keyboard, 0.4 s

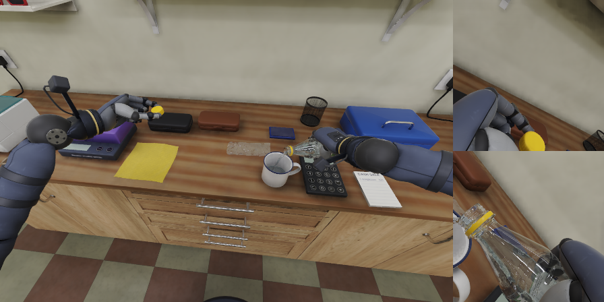R 279 449 426, 6 94 33, -24 -31 92, 14, tips 17 22 122, 17 56 122, 4 46 124, -12 52 120, -28 65 109. L -188 302 439, 93 31 20, 21 0 -98, 14, tips 15 -25 124, 15 -65 125, 6 -45 63, -10 -43 56, -22 -41 51. Camera 1366, 0 72 69, 100 0 0

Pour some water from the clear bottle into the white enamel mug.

R> d1 r2 l1 x14 L> x14
